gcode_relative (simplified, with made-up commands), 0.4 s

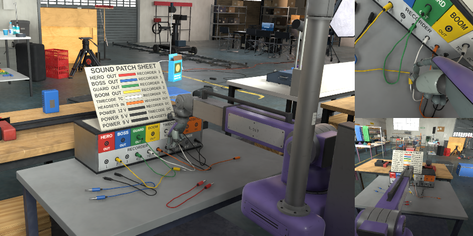R 710 71 118, -43 -4 -90, 90 9 -44, 0, tips 33 78 94, 29 110 115, 5 29 74, -8 26 68, -20 29 66. Base. Camera -682 967 751, 81 -51 -28, -53 -85 4

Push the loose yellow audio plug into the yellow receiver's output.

G91 G1 X6.7 Y6.6 Z-46.5
